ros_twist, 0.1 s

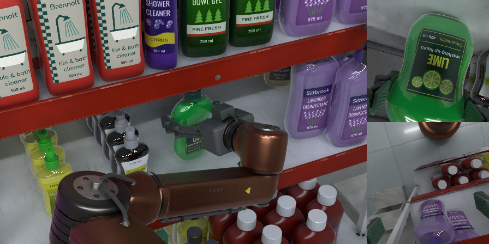R 535 -288 289, 0 0 -100, 0 100 0, 138. L 744 59 114, 93 15 -33, -16 99 0, 95. Camera -157 447 858, 73 -30 -61, -39 -92 -1

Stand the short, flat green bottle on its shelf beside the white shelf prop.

right_twist: {linear: {x: 0.000, y: 0.000, z: 0.000}, angular: {x: 0.00, y: 0.00, z: 0.00}}
right_gripper: {position: 0.138}
left_twist: {linear: {x: -0.112, y: -0.162, z: 0.009}, angular: {x: 0.00, y: -0.01, z: -0.22}}
left_gripper: {position: 0.072}
